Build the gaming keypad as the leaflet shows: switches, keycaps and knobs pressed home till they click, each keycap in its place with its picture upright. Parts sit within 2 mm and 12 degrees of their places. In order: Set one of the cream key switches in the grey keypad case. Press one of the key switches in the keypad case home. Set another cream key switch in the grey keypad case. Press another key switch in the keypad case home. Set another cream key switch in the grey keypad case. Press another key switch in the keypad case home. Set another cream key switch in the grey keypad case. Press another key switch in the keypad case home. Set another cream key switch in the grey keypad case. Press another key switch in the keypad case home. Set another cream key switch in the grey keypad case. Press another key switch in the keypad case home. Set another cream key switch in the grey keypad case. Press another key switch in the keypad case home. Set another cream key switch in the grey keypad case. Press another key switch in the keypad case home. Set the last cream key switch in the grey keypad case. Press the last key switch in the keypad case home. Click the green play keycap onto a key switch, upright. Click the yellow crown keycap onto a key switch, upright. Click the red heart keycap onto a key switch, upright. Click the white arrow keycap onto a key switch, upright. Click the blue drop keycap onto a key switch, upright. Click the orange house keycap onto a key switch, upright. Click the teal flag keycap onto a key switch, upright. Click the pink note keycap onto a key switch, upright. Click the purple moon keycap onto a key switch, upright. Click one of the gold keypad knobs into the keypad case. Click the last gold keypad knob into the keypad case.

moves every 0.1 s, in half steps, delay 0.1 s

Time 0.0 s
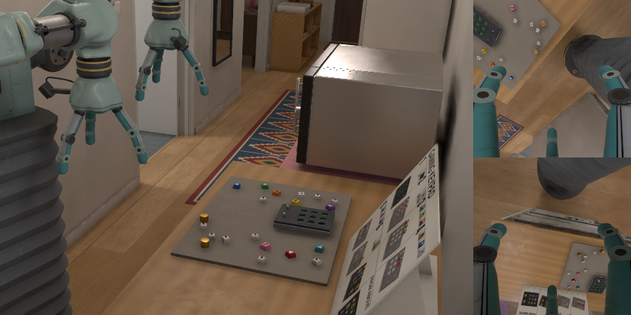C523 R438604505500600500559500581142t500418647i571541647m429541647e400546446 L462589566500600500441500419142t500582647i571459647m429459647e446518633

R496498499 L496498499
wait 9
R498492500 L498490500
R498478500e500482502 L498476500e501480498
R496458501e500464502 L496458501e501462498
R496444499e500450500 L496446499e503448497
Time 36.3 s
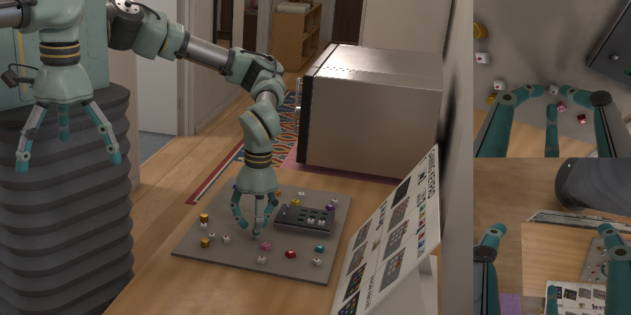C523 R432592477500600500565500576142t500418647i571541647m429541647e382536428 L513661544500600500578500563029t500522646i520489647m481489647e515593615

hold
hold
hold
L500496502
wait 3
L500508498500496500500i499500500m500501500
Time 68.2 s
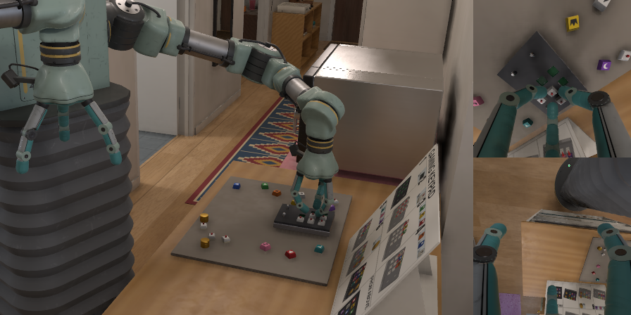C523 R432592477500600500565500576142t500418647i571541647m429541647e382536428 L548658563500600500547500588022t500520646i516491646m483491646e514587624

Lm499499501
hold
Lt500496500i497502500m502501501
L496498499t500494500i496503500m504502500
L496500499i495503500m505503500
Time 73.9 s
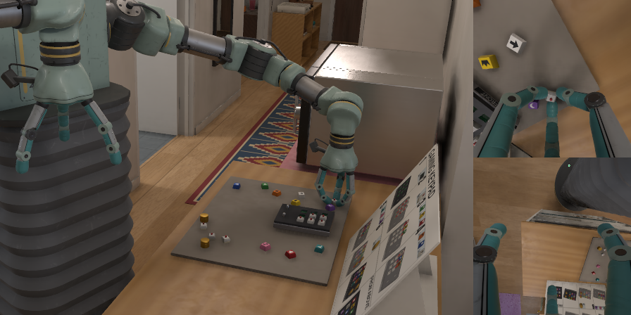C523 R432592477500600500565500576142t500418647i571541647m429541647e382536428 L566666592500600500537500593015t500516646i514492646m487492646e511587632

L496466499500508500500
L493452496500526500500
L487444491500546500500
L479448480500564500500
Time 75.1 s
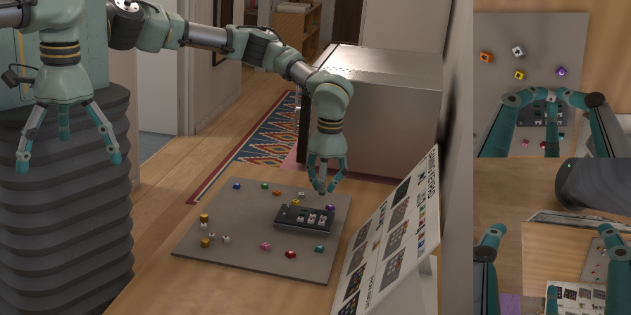C523 R432592477500600500565500576142t500418647i571541647m429541647e382536428 L554653579500600500600500509015t500516646i514492646m487492646e513579634

L464496459500580500500
L464496459500580500500
L464496459500580500500
L466496461500582500500t500497499i497503498
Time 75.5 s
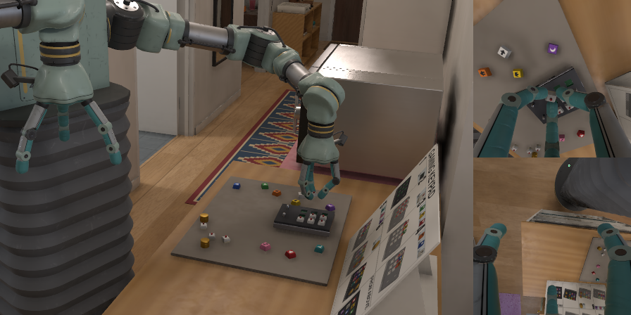C523 R432592477500600500565500576142t500418647i571541647m429541647e382536428 L549653572500600500594500465015t500516646i514492646m487492646e514579632

L467498465500580500500
L475502471500574500500
L481510482500562500500
L490516492500542500500
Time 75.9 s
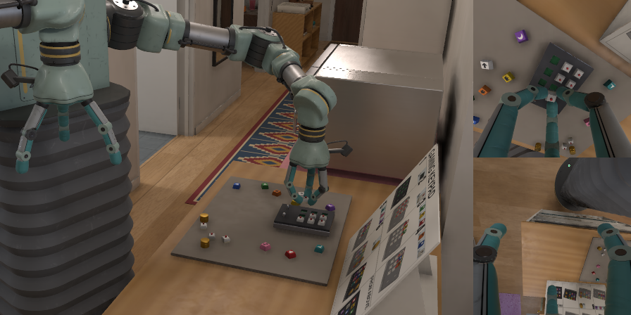C523 R432592477500600500565500576142t500418647i571541647m429541647e382536428 L543654565500600500560500420015t500516646i514492646m487492646e515579628

L493518498500522500500
L496516501498508500500
L496512501
L496506501500500500500
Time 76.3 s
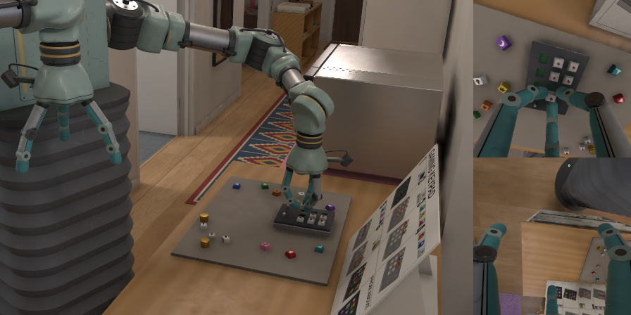C523 R432592477500600500565500576142t500418647i571541647m429541647e382536428 L542657564500600500548500412015t500516646i514492646m487492646e515580627

L498502500
L498500499
hold
hold
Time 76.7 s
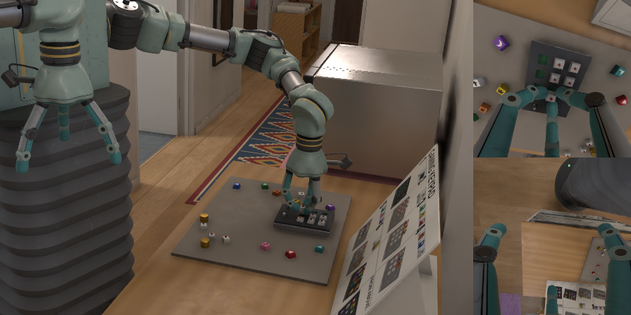C523 R432592477500600500565500576142t500418647i571541647m429541647e382536428 L542658564500600500548500412015t500516646i514492646m487492646e515580627

hold
L497498503
L497502505
L499504502
L498506500
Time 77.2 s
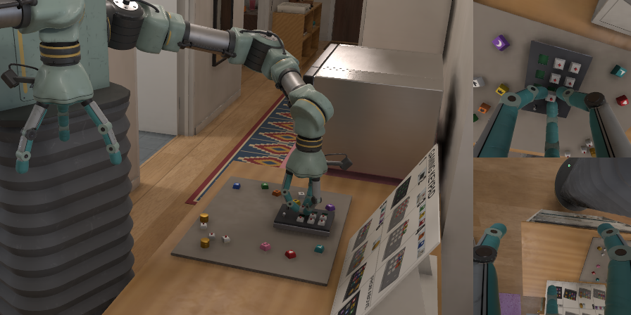C523 R432592477500600500565500576142t500418647i571541647m429541647e382536428 L542659565500600500548500412015t500516646i514492646m487492646e515581627

L498504499
L498504500
L498502500
hold
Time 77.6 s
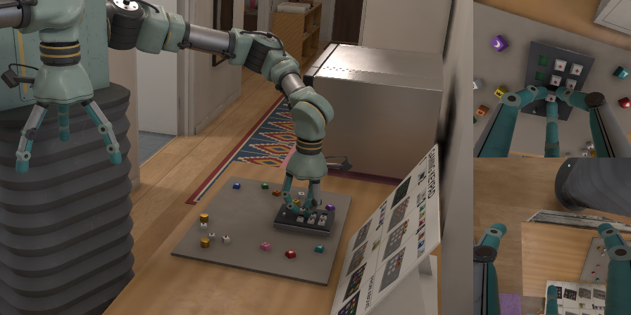C523 R432592477500600500565500576142t500418647i571541647m429541647e382536428 L543660565500600500548500412015t500516646i514492646m487492646e515581627

L496500499
hold
hold
L498496500
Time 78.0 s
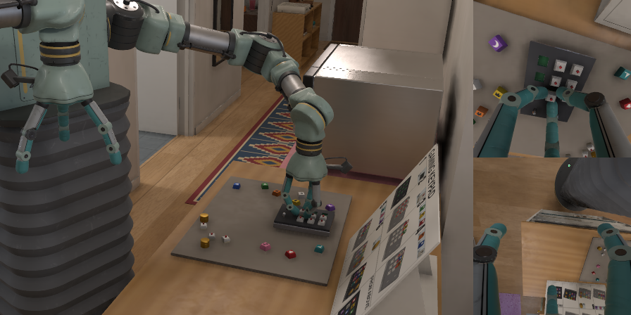C523 R432592477500600500565500576142t500418647i571541647m429541647e382536428 L542661565500600500548500412015t500516646i514492646m487492646e515582627

Lm502503499
hold
hold
L498498500t500494498i494504498m507504497
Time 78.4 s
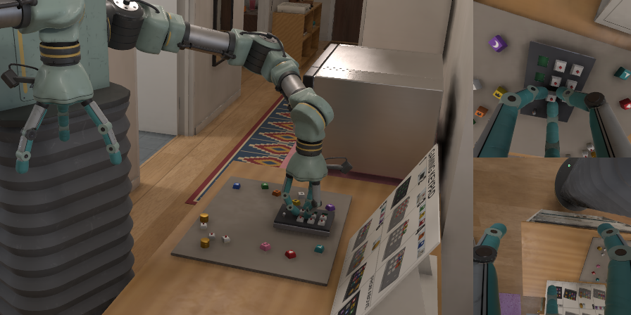C523 R432592477500600500565500576142t500418647i571541647m429541647e382536428 L542661565500600500548500412015t500516646i514492646m486493646e515582627

L498500500t500493497i494505497m508505496
hold
L496500501t500495498i495504498m505503498
Lt500498499i498501499m501501499
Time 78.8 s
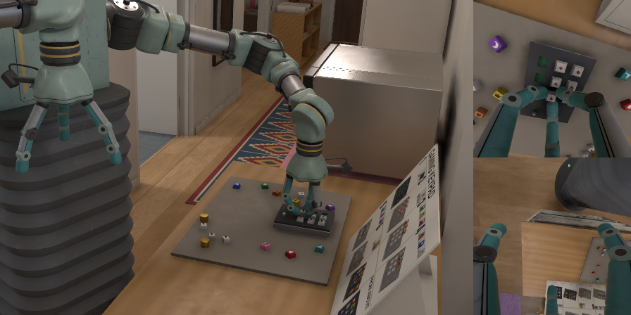C523 R432592477500600500565500576142t500418647i571541647m429541647e382536428 L543661565500600500548500412014t500516646i513492646m487493646e515582627

Lt500501500i501500500m499500500
Lt500503500i502499500m498499500
hold
hold
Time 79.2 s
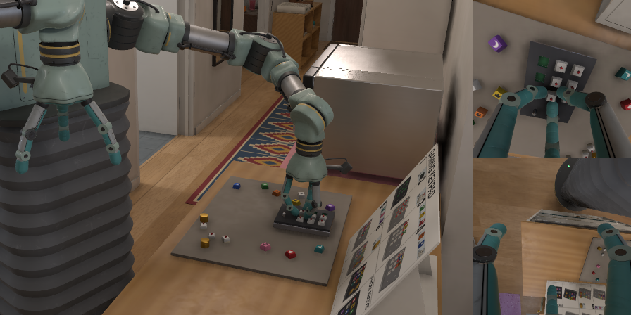C523 R432592477500600500565500576142t500418647i571541647m429541647e382536428 L542661565500600500548500412018t500518646i515491646m486492646e515582627

hold
L498494499
L498488500t500503501i503499500m497498500
L496480501t500503500i502499500
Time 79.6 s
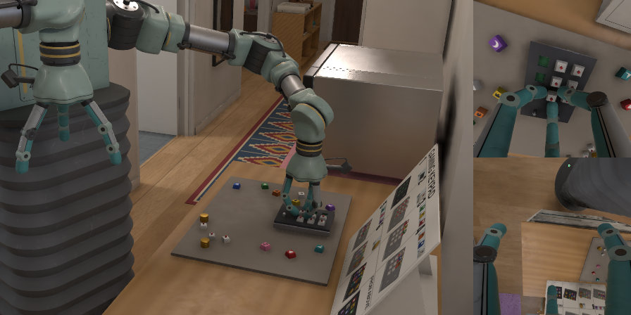C523 R432592477500600500565500576142t500418647i571541647m429541647e382536428 L542661565500600500548500412020t500519646i516491646m485492646e515582627

L495474503t500502500i502499500m497498500
hold
L496488501
hold
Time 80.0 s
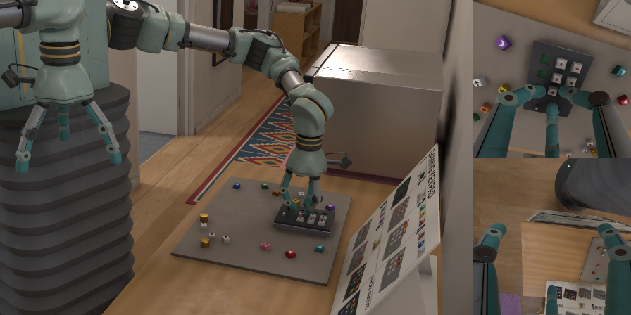C523 R432592477500600500565500576142t500418647i571541647m429541647e382536428 L542658565500600500548500412025t500521646i518490646m482490646e515580628

hold
hold
L496498499t500495500i496502500m504502500
L496500499
L496502501t500495500
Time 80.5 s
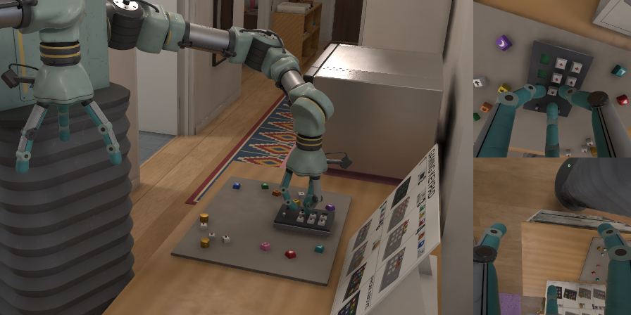C523 R432592477500600500565500576142t500418647i571541647m429541647e382536428 L542658565500600500548500412021t500518647i516491646m483491646e515580628

L496504501t500495500i496502500m504502500
L498506500t500495500i496502500m504502500
L498508499t500495500i496502500m504502500
L498508500t500495500i496502500m504502500
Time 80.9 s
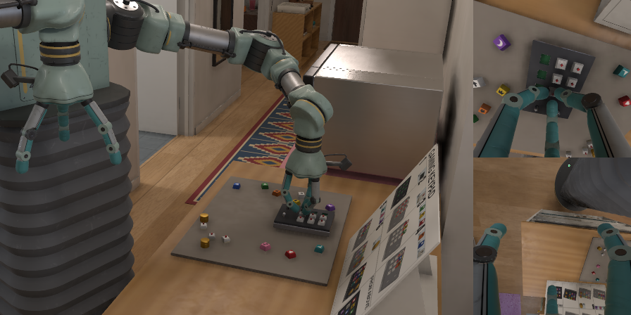C523 R432592477500600500565500576142t500418647i571541647m429541647e382536428 L542659565500600500548500412010t500512647i512493646m488493646e515581628

L496506501t500495500i496502500m504502500
Lt500495500i496502500m504502500
Lt500495500i496503500m502501500
L497504503t500497498i496503497m504503497
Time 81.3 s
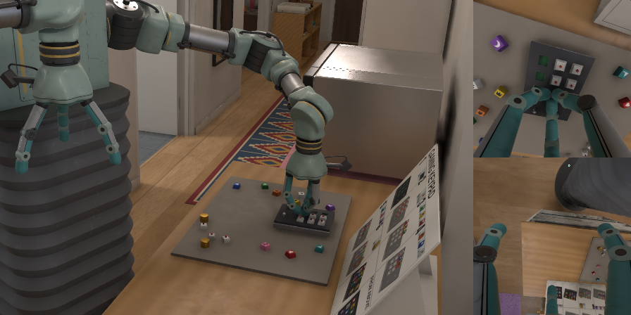C523 R432592477500600500565500576142t500418647i571541647m429541647e382536428 L542660565500600500548499412003t500508648i509494648m491494647e515581627

Lt500495496i493505495m507505495
hold
L497502503m507504496
L497494503i493504496
L494486501500494500500
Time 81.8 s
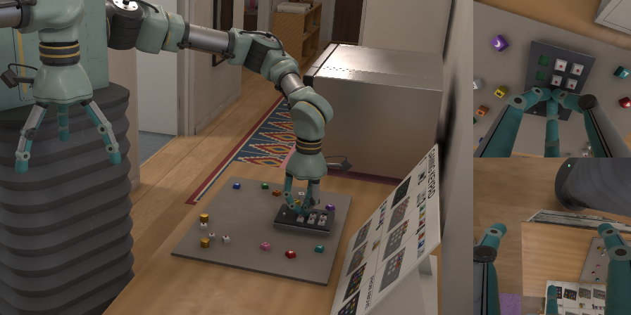C523 R432592477500600500565500576142t500418647i571541647m429541647e382536428 L542660565500600500548500412002t500508646i508495646m492495646e515581627

L484472500500478500500t500499499i498501498m502501498
L466462496500458500500t500509500i507496500m493496500
L438462490500442500500t500515501i512493501m488493501
L412470486500432500500e498498507
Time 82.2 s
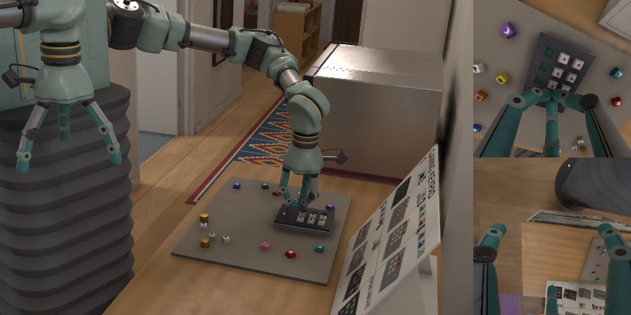C523 R432592477500600500565500576142t500418647i571541647m429541647e382536428 L537655564500600500566500425012t500515646i512493645m488493645e514580630

L393480480500428500500i508496501
L384488478500426500500
L377494478500426502500t500501500
L376498478500426502500m499500500
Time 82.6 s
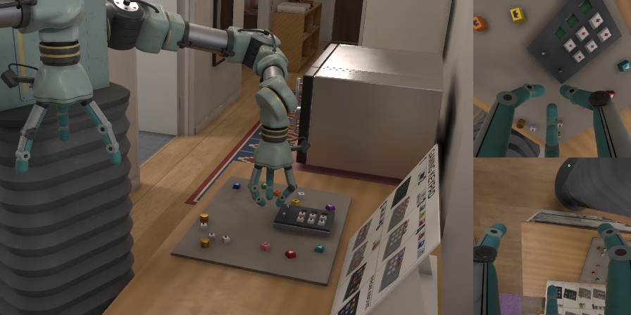C523 R432592477500600500565500576142t500418647i571541647m429541647e382536428 L517653561501600500593499462028t500522647i519489647m481489646e513582631

L377500478500424502500
L380502479500424500500
L384508478500424500500
L390516479500426500500
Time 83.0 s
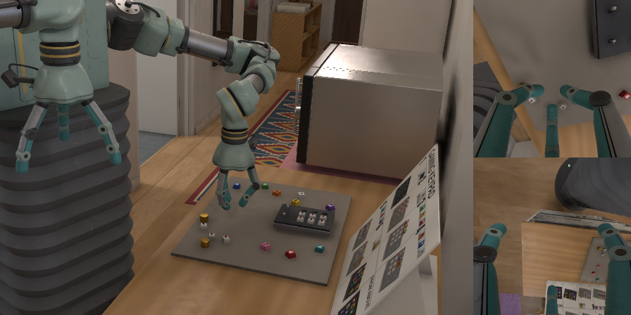C523 R432592477500600500565500576142t500418647i571541647m429541647e382536428 L498653557501600500600499503029t500522647i520489647m481489646e513588627

L414526484500432502500
L442530489500444502500
L470530497500462502500
L487524499500480500500
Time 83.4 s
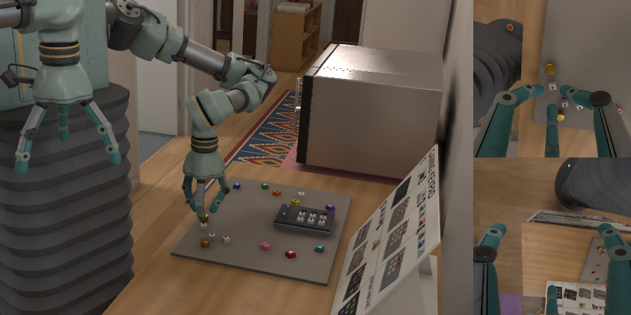C523 R432592477500600500565500576142t500418647i571541647m429541647e382536428 L483659554500600500589500545029t500522647i520489647m481489646e510600619

L499514502500492500500
hold
hold
hold
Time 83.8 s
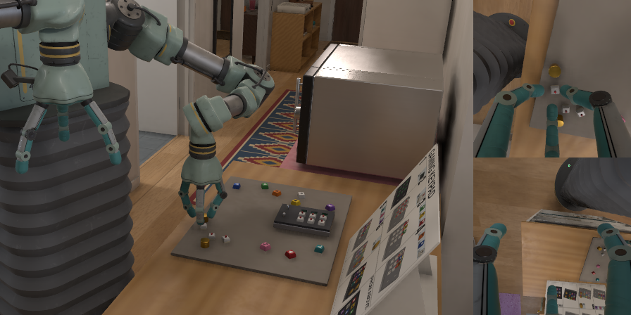C523 R432592477500600500565500576142t500418647i571541647m429541647e382536428 L483661555500600500588500548029t500522647i520489647m481489646e510602619

L500500500500510500500
L502504500500522500500
L504508499500530500500
L504508499500528500500
L502514500500518500500
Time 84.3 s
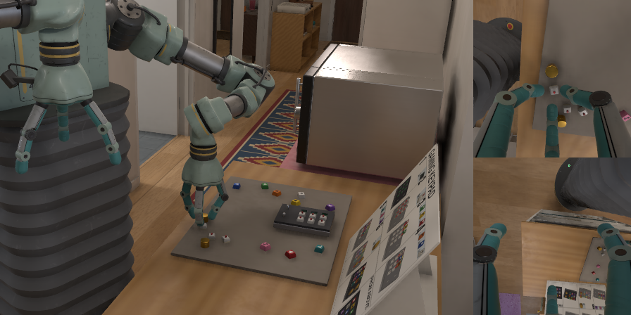C523 R432592477500600500565500576142t500418647i571541647m429541647e382536428 L484662554500600500593500536029t500522647i520489647m481489646e510601619

L500520502
L499518502t500496499i495502499m504502499
L498512500t500498500i498501500m502501500
Lt500497499i496502499m504502499
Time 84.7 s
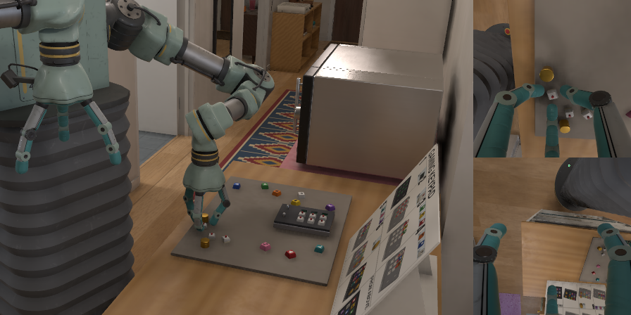C523 R432592477500600500565500576142t500418647i571541647m429541647e382536428 L484665554500600500595500531027t500522646i519489646m481489646e509602620

Lt500500501i501500501m500500501
Lt500501500
Lt500496501i497502501m503502501
Lt500495500i495502500
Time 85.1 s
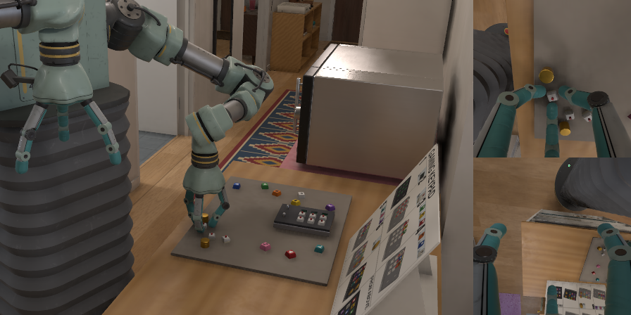C523 R432592477500600500565500576142t500418647i571541647m429541647e382536428 L484666554500600500595500531023t500520647i517490647m483490647e509602620

L498498500t500495500i495503500m505503500
Lt500494500i494503500m505503500
Lt500498499i496502498m504502498
Lt500497498i495503497m505503497
Li495503496
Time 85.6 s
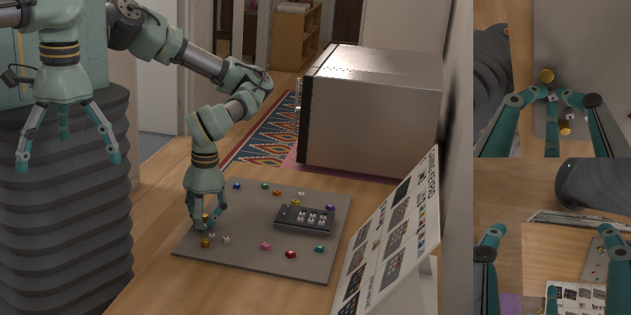C523 R432592477500600500565500576142t500418647i571541647m429541647e382536428 L484666554500600500595500531015t500515647i514492648m486492648e509602620

hold
Lm504502498
hold
hold
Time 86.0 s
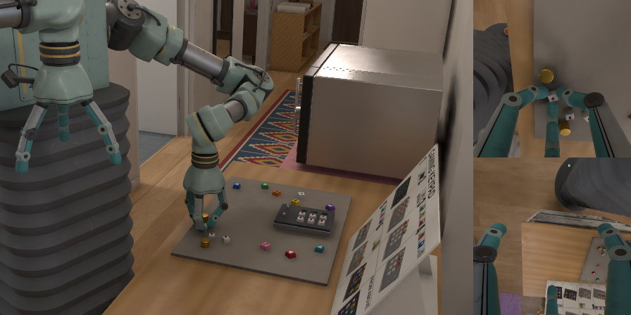C523 R432592477500600500565500576142t500418647i571541647m429541647e382536428 L484666554500600500595500531015t500515647i514492647m486493647e509602620

hold
hold
L499500502
hold
hold
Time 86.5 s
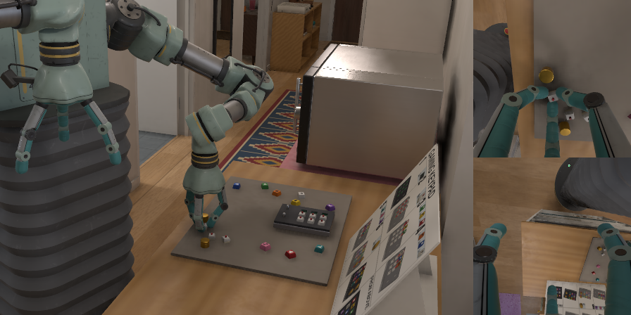C523 R432592477500600500565500576142t500418647i571541647m429541647e382536428 L484666554500600500595500531015t500515647i514492647m486493647e509602620

hold
L498494500
L498488500
L498478500
L500468500500496498500
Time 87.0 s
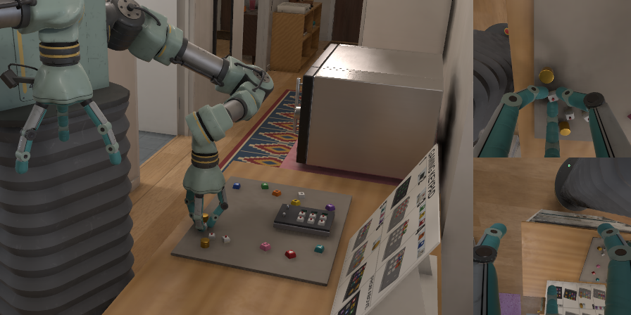C523 R432592477500600500565500576142t500418647i571541647m429541647e382536428 L484665554500600500595500531015t500515647i514492646m486493647e509602620

L509456502500486498500
L524446505500476500500
L548448513500466500500
L573456520500460500500m505501498
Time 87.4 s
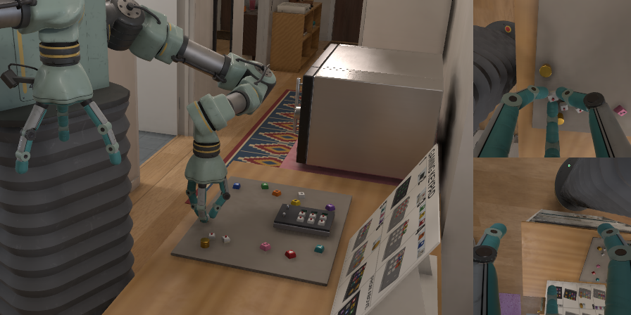C523 R432592477500600500565500576142t500418647i571541647m429541647e382536428 L487657555500600500592500540015t500515647i514492646m486493647e511597622

L591474521500458500500
L602488521500456500500
L603498519500456500500
L603500517500456500500
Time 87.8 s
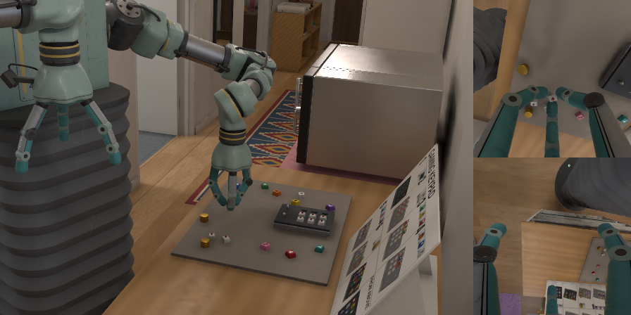C523 R432592477500600500565500576142t500418647i571541647m429541647e382536428 L502653558500600500580500561015t500515647i514492647m487492647e511593628

L603498519500458500500
L604498520500458500500
L604496520500458498500
L601496519501456498500
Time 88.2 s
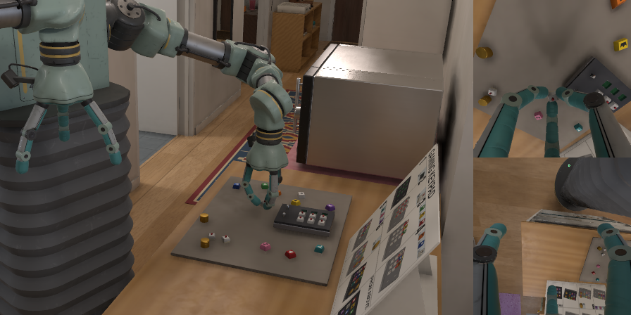C523 R432592477500600500565500576142t500418647i571541647m429541647e382536428 L522654561499600500560501580015t500515647i514492647m487492647e510591631

L600494521501456498500
L598492522500456498500
L595494520500458498500i496502499m505502498
L589496518500458498500
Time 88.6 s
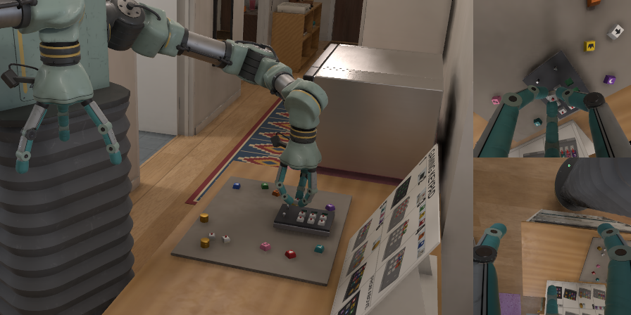C523 R432592477500600500565500576142t500418647i571541647m429541647e382536428 L543653566499600500532500595015t500515647i514493647m487492647e512590628

L569504512501462498500
L546508510501466498500
L519514504500478498500i495502498m504502498
L505512503500486498500
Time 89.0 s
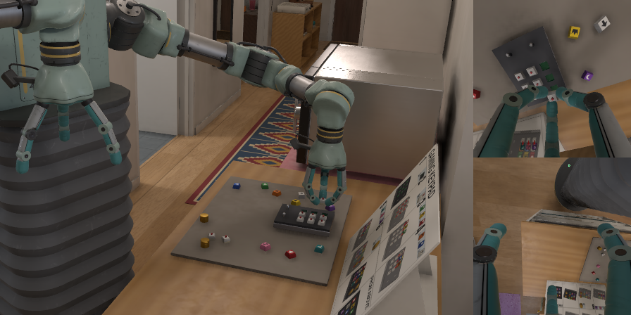C523 R432592477500600500565500576142t500418647i571541647m429541647e382536428 L556655568500600500509500600015t500515646i514492647m487492647e513591624

L496514501
L494512501
L496508499
L498504499
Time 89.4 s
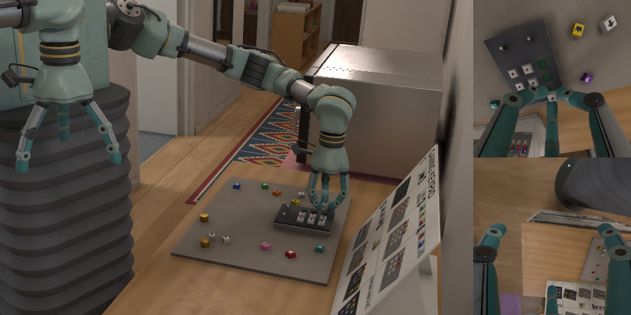C523 R432592477500600500565500576142t500418647i571541647m429541647e382536428 L556658568500600500505500600015t500515646i514492647m487492647e512592624

hold
hold
hold
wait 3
L496496499
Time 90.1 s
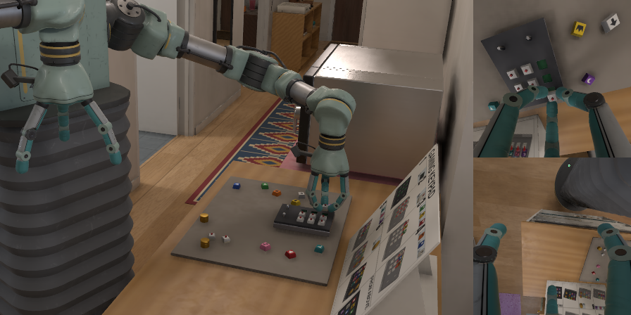C523 R432592477500600500565500576142t500418647i571541647m429541647e382536428 L556658568500600500505500600015t500515646i514492647m487492647e512593624

Li494502497
hold
hold
L498500499
L498502499500498500500
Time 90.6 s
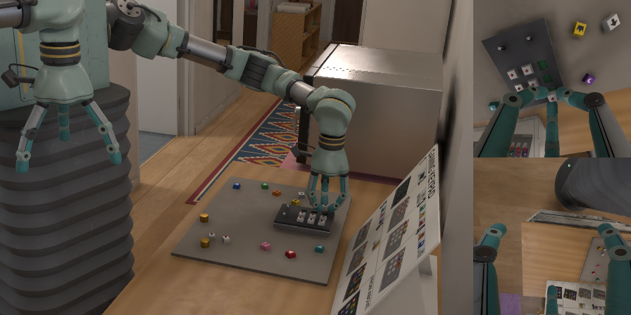C523 R432592477500600500565500576142t500418647i571541647m429541647e382536428 L556658568500600500505500600015t500515646i513492647m486492647e512593624

L498506499
L496506499
L496506499
L496504499
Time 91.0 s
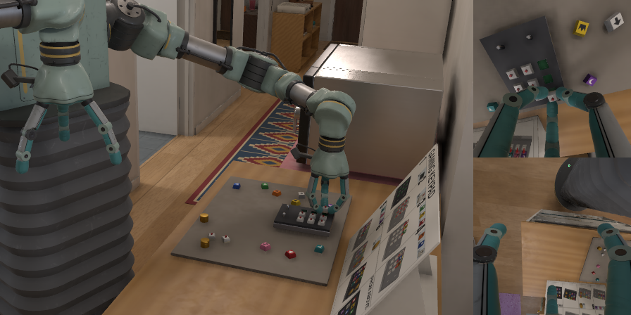C523 R432592477500600500565500576142t500418647i571541647m429541647e382536428 L556660568500600500504500600015t500515646i513492647m486492647e512593623

L496502501
L498502500
hold
L498498499
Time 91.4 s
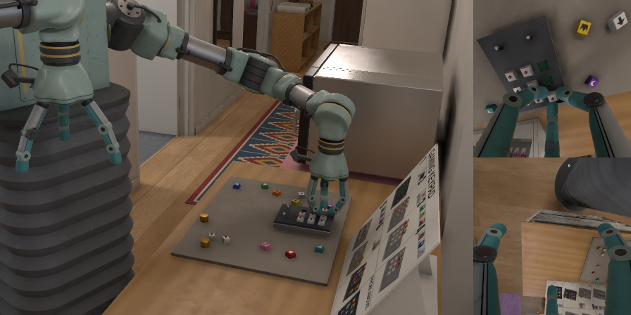C523 R432592477500600500565500576142t500418647i571541647m429541647e382536428 L556661568500600500504500600015t500515646i513492647m486492647e512594623

hold
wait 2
L496498501t500496498i494503497m506503497
L496500501t500494498i492505496m508504496
Lt500494497m509504495
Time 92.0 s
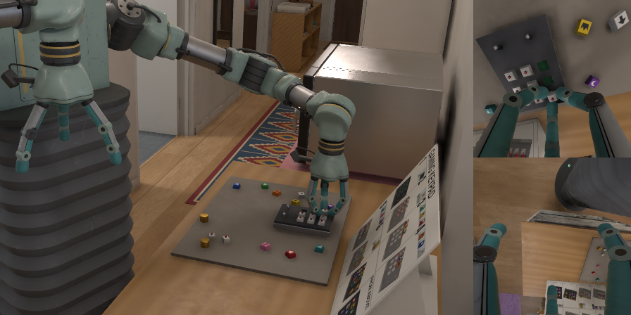C523 R432592477500600500565500576142t500418647i571541647m429541647e382536428 L556661568500600500504500600014t500515646i513492647m487493647e512594623

L496500501t500496498i493504497m507503497
Lt500499499i498501499m502501499
Lt500501500i501500500m499499500
Lt500502500i502499500m498499500
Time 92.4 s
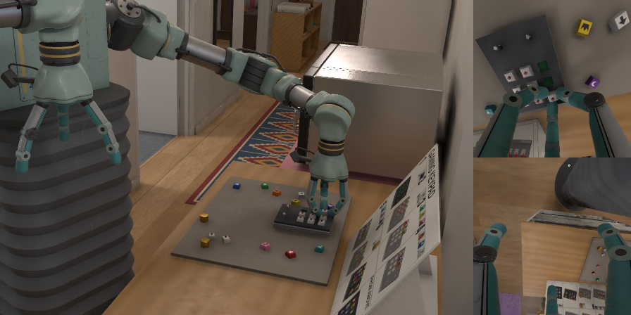C523 R432592477500600500565500576142t500418647i571541647m429541647e382536428 L556661568500600500504500600015t500516646i514492646m486493646e512594623

Lt500503500i503498500m498498500
Lt500502500m498499500
hold
L496494501m498499501
